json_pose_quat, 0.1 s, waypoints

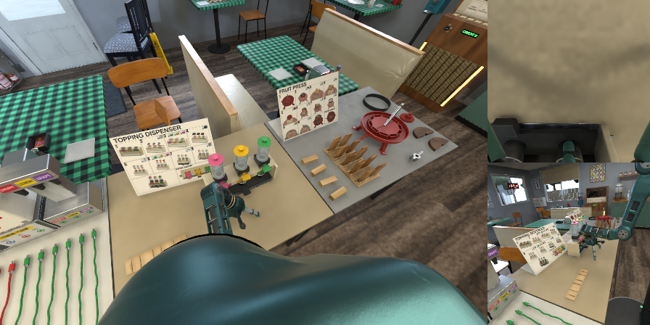R 382 -114 14, 5 0 -100, 49 87 2, 148, tips 0 -109 135, 94 54 138, -93 54 138. Base. Head -25 55. Camera 96 -31 847, 52 -24 -82, -42 -91 0
{"arm": {"position": [0.382, -0.114, 0.014], "rotation": [0.024, 0.252, 0.968, 0.006], "gripper": 0.148, "thumb": [0.000, -0.109, 0.135], "index": [0.094, 0.054, 0.138], "middle": [-0.093, 0.054, 0.138]}, "base": [0.000, 0.000, 0.000], "head": [-0.438, 0.959]}

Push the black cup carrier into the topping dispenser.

{"arm": {"position": [0.368, -0.119, 0.019], "index": [0.094, 0.055, 0.138], "middle": [-0.095, 0.055, 0.137]}, "head": [-0.442, 0.961]}
